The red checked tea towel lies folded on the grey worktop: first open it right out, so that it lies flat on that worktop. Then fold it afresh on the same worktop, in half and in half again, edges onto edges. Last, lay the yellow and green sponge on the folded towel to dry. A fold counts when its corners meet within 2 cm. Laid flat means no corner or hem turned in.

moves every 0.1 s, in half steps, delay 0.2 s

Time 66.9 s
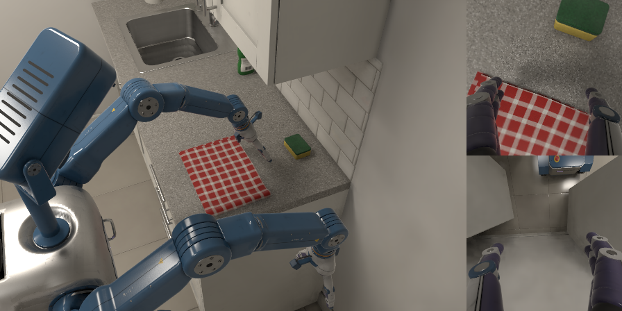C547 R550770397499600500462500592126t500425646i512574647m488574647e475682366 L507781532525595519567497426126t500575645i512426647m488426647e424685486

L413502494493484513500
L414502492493486513500
L418504491494488512500
L424512492495488509500
L431522491496488508500
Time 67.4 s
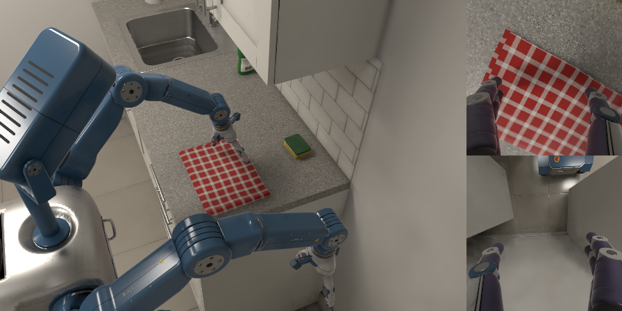C547 R550770397499600500462500592126t500425646i512574647m488574647e475682366 L487782530513598514576499435126t500575645i512426647m488426647e413677490

L444528491498492507500
L460528491498494507500
L475518494
hold
R495498497
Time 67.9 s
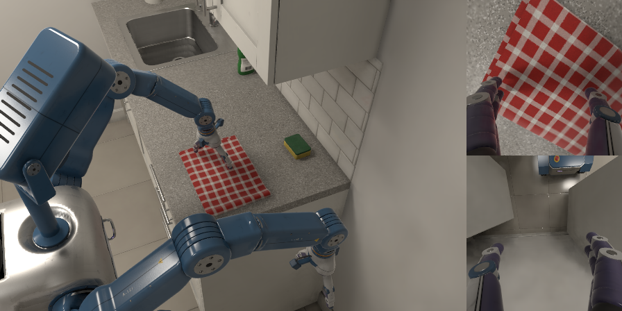C547 R550770398500600500462500592126t500425646i512574647m488574647e475682366 L474788527507599512580501440126t500575645i512426647m488426647e408677494

hold
hold
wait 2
L491498502
hold
hold
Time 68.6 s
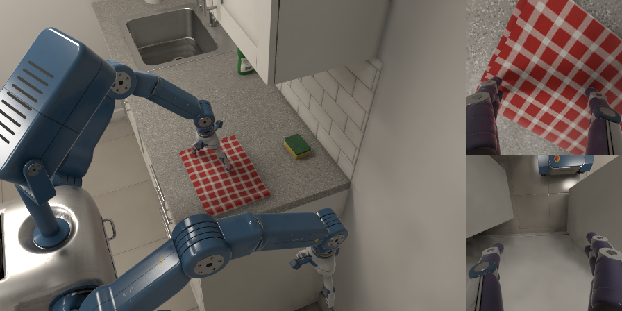C547 R550770397499600500462500592126t500425646i512574647m488574647e475682366 L474789527506599512580502440126t500575645i512426647m488426647e408677494

hold
L493500501
L493504501
L493506501
L493506501
hold
